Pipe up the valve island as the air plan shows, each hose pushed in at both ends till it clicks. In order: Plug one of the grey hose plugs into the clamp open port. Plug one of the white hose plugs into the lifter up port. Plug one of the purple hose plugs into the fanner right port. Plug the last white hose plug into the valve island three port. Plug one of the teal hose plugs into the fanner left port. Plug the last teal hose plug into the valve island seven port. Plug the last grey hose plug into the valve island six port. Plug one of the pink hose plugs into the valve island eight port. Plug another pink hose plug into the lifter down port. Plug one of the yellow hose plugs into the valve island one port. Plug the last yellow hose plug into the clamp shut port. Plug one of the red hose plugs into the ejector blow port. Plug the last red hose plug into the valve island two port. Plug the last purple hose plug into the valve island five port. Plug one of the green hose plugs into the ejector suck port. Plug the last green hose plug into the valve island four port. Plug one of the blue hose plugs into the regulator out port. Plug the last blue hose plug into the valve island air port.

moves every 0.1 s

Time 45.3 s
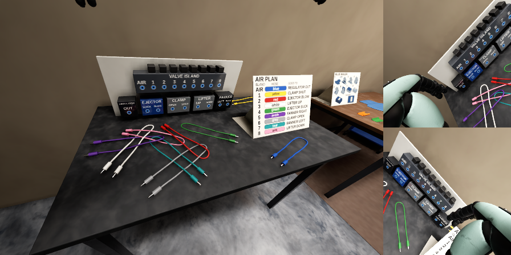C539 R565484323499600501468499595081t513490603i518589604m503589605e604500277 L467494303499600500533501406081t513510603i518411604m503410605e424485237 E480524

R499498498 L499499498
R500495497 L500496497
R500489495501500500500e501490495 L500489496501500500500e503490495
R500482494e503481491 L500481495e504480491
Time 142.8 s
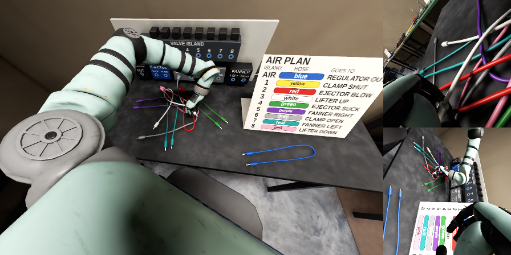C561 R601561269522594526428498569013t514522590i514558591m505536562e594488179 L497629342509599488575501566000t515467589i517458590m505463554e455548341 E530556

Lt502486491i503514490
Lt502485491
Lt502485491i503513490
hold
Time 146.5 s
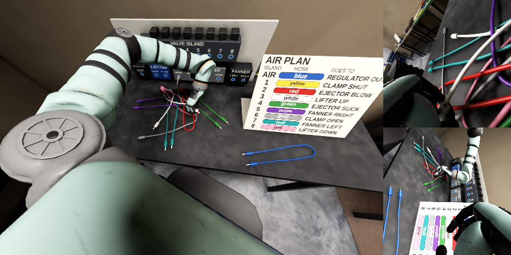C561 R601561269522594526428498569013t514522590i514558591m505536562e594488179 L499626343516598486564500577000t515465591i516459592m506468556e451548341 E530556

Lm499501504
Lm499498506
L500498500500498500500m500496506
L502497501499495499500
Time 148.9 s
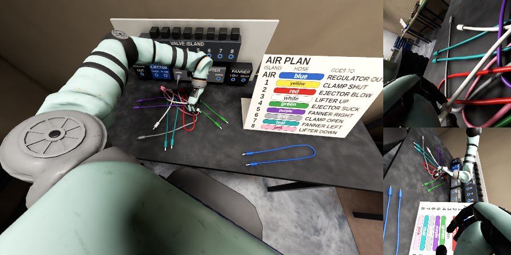C561 R601561269522594526428498569013t514522590i514558591m505536562e594488179 L501625344521597488552499586003t514473590i515451592m505465561e448549340 E530556

Lt500496500
Lt501496499i501504498m500499501
Lt501493497i502508496m500500498
Lt501491496i502510494
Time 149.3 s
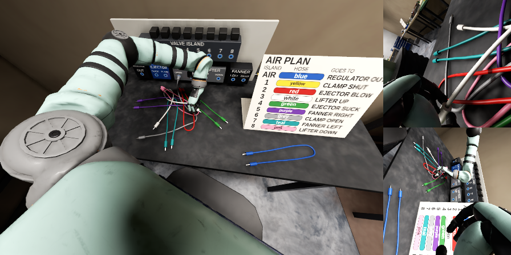C561 R601561269522594526428498569013t514522590i514558591m505536562e594488179 L501625344521597488552499586000t515471590i517453592m505463560e448549340 E530556

Lt501492496i501508495m500500497
Lt500493497i500506497m500500497
Lt500495498
Lt500497499i500503499m500500498
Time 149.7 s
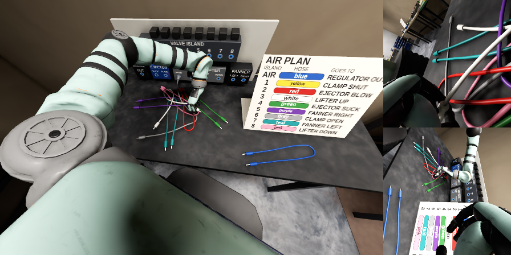C561 R601561269522594526428498569013t514522590i514558591m505536562e594488179 L501625344521597488552499586000t515468589i516457590m505463556e448549340 E530556

Lt500498500m500501500
Lm500501506
Lm500499507
Lm500498508
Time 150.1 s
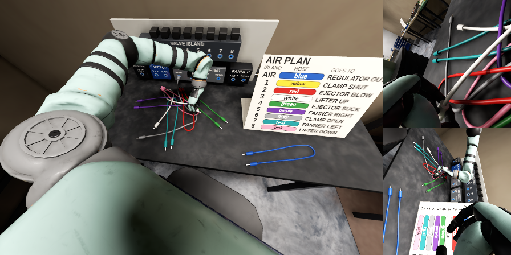C561 R601561269522594526428498569013t514522590i514558591m505536562e594488179 L501625344521597488552499586000t515467590i516456591m505464560e448549340 E530556

Lm500498508
hold
Lt500500499m499500506
hold
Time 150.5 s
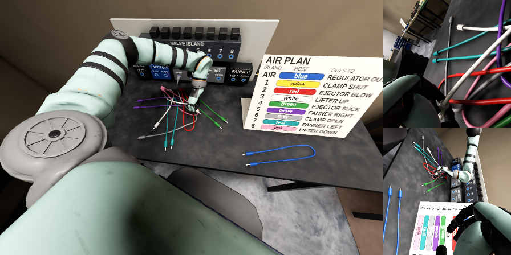C561 R601561269523594526428498569013t514522590i514558591m505536562e594488179 L501625344521597488552499586000t515467589i516454593m505464563e448549340 E530556

hold
hold
Li500503498m500501500
Li500501499m501500500
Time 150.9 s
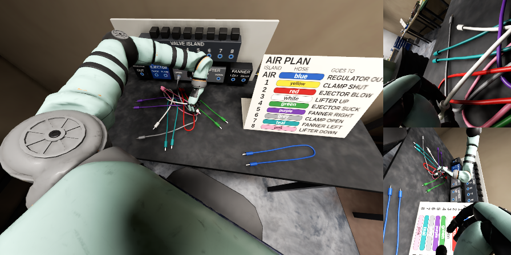C561 R601561269523594526428498569013t514522590i514558591m505536562e594488179 L501625344521597488552499586000t515468589i516455593m505465562e448549340 E530556

Lt500501500i500499500m500499501
Lt500501500i500498500
Lt500501500
hold
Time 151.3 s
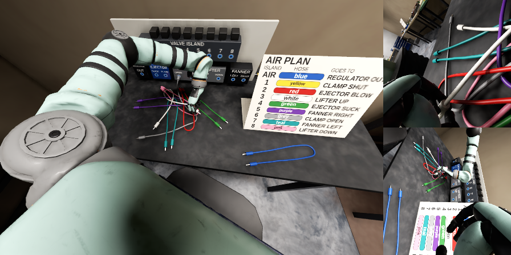C561 R601561269522594526428498569013t514522590i514558591m505536562e594488179 L501625344521597488552499586000t515468589i515452594m505464562e448549340 E530556

Lt500499500
hold
Li500502498
hold
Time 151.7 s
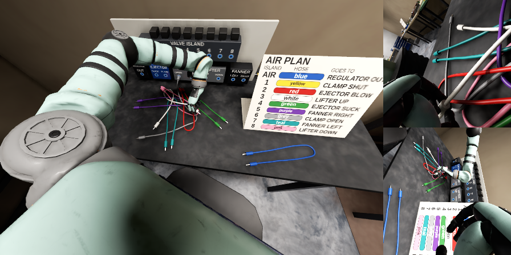C561 R601561269522594526428498569013t514522590i514558591m505536562e594488179 L501625344521597488552499586000t515468589i515452594m505464562e448549340 E530556

Lm500500502
hold
Lt500499501i501506497m501499501
Lt500497502i501506498
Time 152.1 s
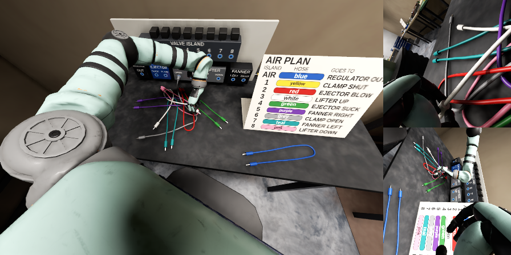C561 R601561269522594526428498569013t514522590i514558591m505536562e594488179 L501625344521597488552499586000t515467590i516453593m505464562e448549340 E530556

Lm500499500
Lt500499499i500504497
Lt501493495i502510493m500500499
Lt502487491i503515489m500500497
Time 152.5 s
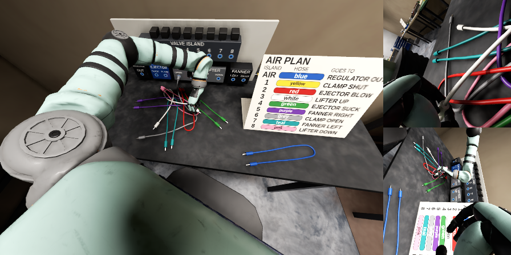C561 R601561269523594526428498569013t514522590i514558591m505536562e594488179 L501625344521597488552499586000t515466590i516457592m505463560e448549340 E530556

Lt502486490i503515488
Lt502485490i503514488m500500498
Li503514489m500500498
hold
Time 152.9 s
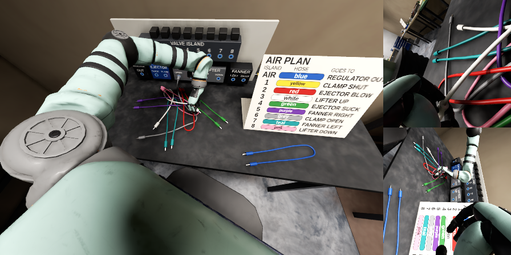C561 R601561269522594526428498569013t514522590i514558591m505536562e594488179 L501625344521597488552499586000t515466590i516458591m505463556e448549340 E530556

Lt501489494i502510493m500501500
Lt500497498i500501498m500500502
Lt500503500i499494500m500501506
Lt500503501
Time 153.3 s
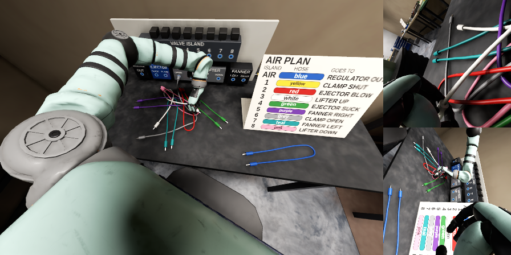C561 R601561269522594526428498569013t514522590i514558591m505536562e594488179 L501625344521597488552499586000t515467590i516454592m505464559e448549340 E530556

Lt500503501i500495500m500500506
Li500498499
Lm500499504
hold
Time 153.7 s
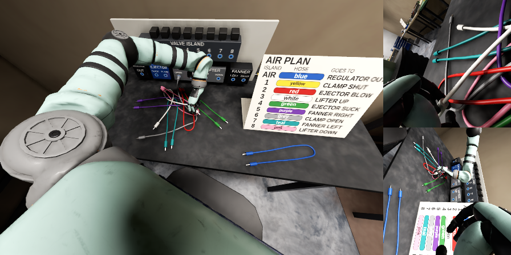C561 R601561269522594526428498569013t514522590i514558591m505536562e594488179 L501625344521597488552499586000t515469590i515449593m506463562e448549340 E530556

Li500503497
Lm499500503
Li500504497
hold
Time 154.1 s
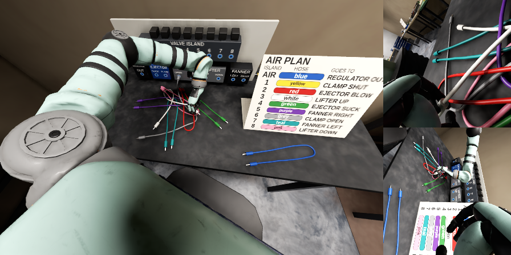C561 R601561269522594526428498569013t514522590i514558591m505536562e594488179 L501625344521597488552499586000t515469590i515449593m505464562e448549340 E530556

Li501505496
hold
L500498500500499500500i501505495
L502497500500496499500
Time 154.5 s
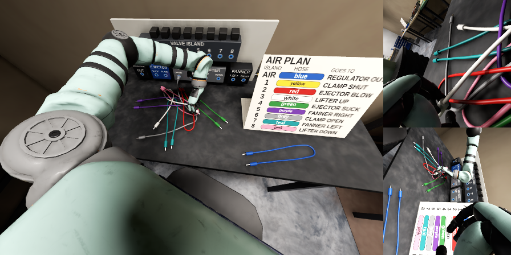C561 R601561269522594526428498569013t514522590i514558591m505536562e594488179 L501624344522597488550499586000t515469590i516451593m505464562e448549340 E530556

L504497501500492498500i501505495
L506496502499487497500
L507495502499485496500
L508495502499484496500i500505495m500499504
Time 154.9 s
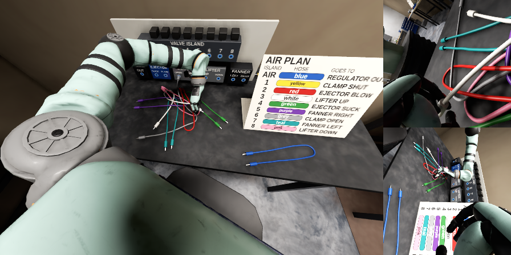C561 R601561269522594526428498569013t514522590i514558591m505536562e594488179 L504623346528596492532498595000t515469591i516451592m505464562e445551340 E530556

L508495503499484496500
L507495504500484496500i500505495
L506495503500484496500
L506495503499484495500i501505495
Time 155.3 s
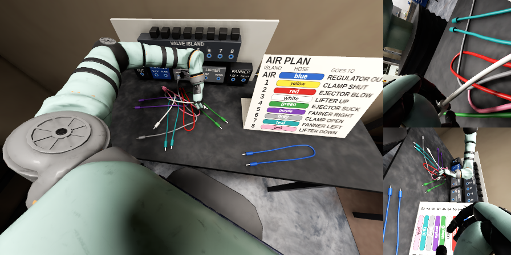C561 R601561269522594526428498569013t514522590i514558591m505536562e594488179 L508621348535594499508498600000t515469590i515452592m505464561e439553339 E530556

L506496504499484495500
L505496505499484496500i501505495m500498505
L503496505499485496500
L503497504500485496500i501505496
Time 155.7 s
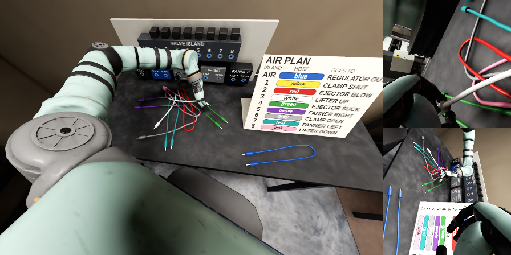C561 R601561269522594526428498569013t514522590i514558591m505536562e594488179 L510620350539592506486500599000t515469590i515452592m505464562e434555337 E530556

L502497504500484496500
L502497505500484497500
L501497506500484499500
L501497506500483499500
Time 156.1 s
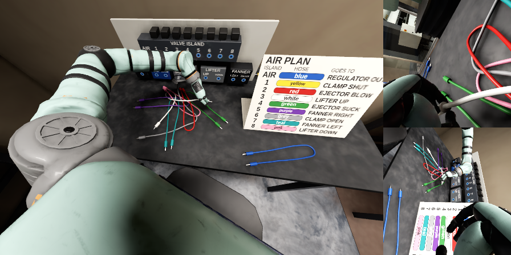C561 R601561269523594526428498569013t514522590i514558591m505536562e594488179 L511620353540590516462500593000t515469591i515453592m505464562e428556336 E530556

L501497505500483499500
L501497506500484500500
L501498507500484500500
L501497507500484500500
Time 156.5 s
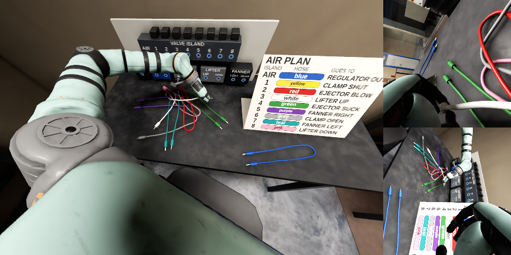C561 R601561269523594526428498569013t514522590i514558591m505536562e594488179 L512619357534590526437501578000t515469591i515453591m505463562e424555334 E530556

L501497507500484500500
L502498508501484500500i500503496
L502498509501484500500m499499504
L502497509500484499500
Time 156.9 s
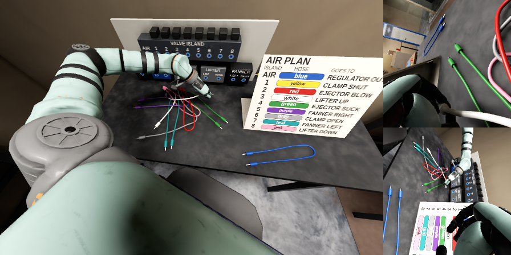C561 R601561269523594526428498569013t514522590i514558591m505536562e594488179 L512619361527590533422500562000t515469591i515453591m505463562e423553334 E530556

L502498509500483500500
L502499510500483500500t499500500i500503497
L501499512500484500500
L500500513501484500500t500499499
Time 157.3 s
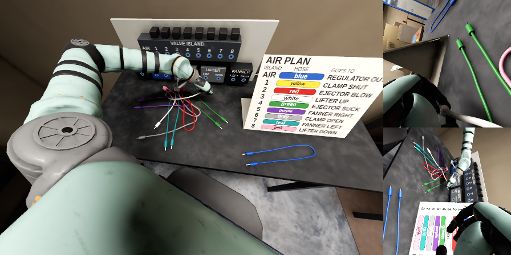C561 R601561269523594526428498569013t514522590i514558591m505536562e594488179 L513619367517590539407501538000t514470591i516453591m505463563e424551335 E530556

L499500514501483500500m500500503e507490503
L498501516500483500500t501498499e508492503
L498502517500484500500i500502498
L498503518501484500500m500499502
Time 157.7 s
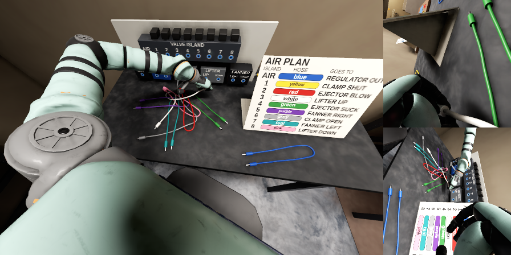C561 R601562269522594526428498569013t514522590i514558591m505536562e594488180 L512621375507590543401501514000t514470591i516453591m505464563e427549336 E530556

L497502520501484500500t501497499
L497502518500485500500i500502499e501517500
L497502515500487500500t501497498e500520499
L497502512501490500500e501515499
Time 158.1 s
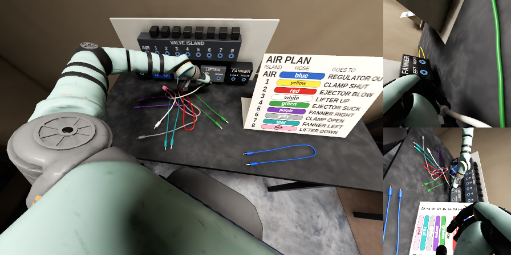C561 R601561269523594526428498569013t514522590i514558591m505536562e594488179 L510622383498590543400501493000t514470591i515453591m505463563e427554335 E530556

L498500509501493500500t501497498m500500501e502509499
L499500503
hold
hold
Li499502499m501500501
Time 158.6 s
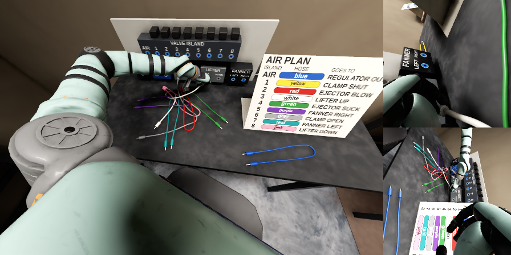C561 R601561269523594526428498569013t514522590i514558591m505536562e594488179 L510623385496590544401501488000t514470591i515453591m505464563e428556335 E530556

hold
Lt501496498
Li499501499
hold
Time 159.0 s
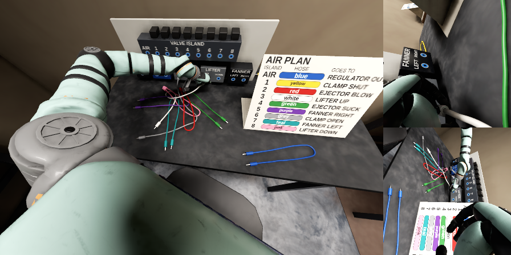C561 R601561269523594526428498569013t514522590i514558591m505536562e594488179 L510623384496590544401501489000t515469591i515453591m506464563e428556335 E530556

Li499501500m500499500
L500498499500498499500
L501499499499496498500m499500500
L501499499498494498500e500511498
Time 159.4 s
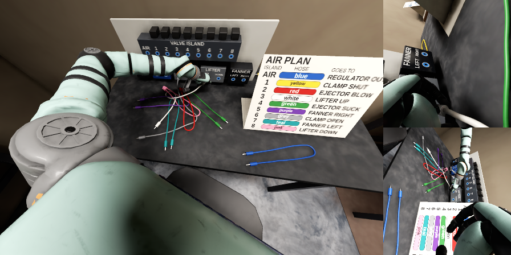C561 R601561269523594526428498569013t514522590i514558591m505536562e594488179 L510623384496590543401502486000t515469590i515452592m506463562e428557335 E530556

L501499499497491497500e499515497
L501498498496490496500e499518496
L501498498496490496500e499523494
L501499499497490496500m499500501e500527492
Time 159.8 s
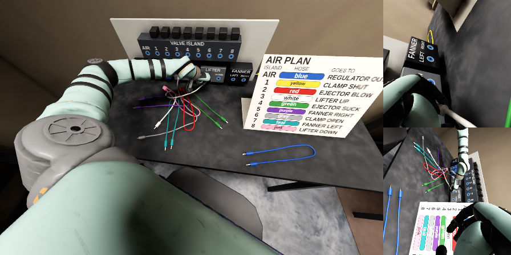C561 R601561269523594526428498569013t514522590i514558591m505536562e594488179 L511623384495593537404506471000t514469590i515452592m505463562e426565333 E530556

L501499499497490496500e502528491
L501499499497490496500e503528491
L502499499497490497500i499501499e505527491
L501499499497490497500m500501501e506526490
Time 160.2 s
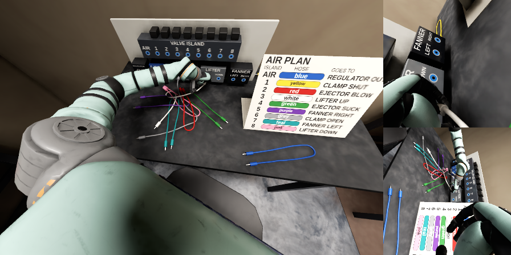C561 R601561269522594526428498569013t514522590i514558591m505536562e594488179 L512623384495595531410509457000t514469590i515452592m505463562e427577329 E530556

L501498498497490496500e507524489
L501499498498491497500t502497499i500501498e508522490
L501499499498492497500e509519492
L501499499498493497500m501500501e508515493
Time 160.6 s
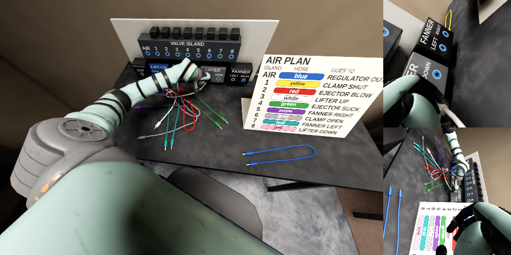C561 R601561269523594526428498569013t514522590i514558591m505536562e594488179 L512623384496596526417511445000t514469590i515452592m505464562e430587325 E530556

L500499499499494498500e507511495
L500499499499496499500e505506497
Le503502500
Lm500499502
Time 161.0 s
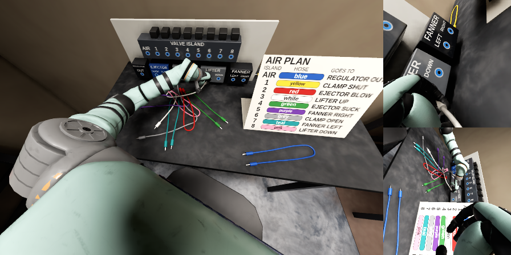C561 R601561269523594526428498569013t514522590i514558591m505536562e594488179 L512624384497597523422512439000t515468590i515452591m506464563e432590323 E530556

Lt501499500i499501500
Lm499499501
hold
Lt500500499
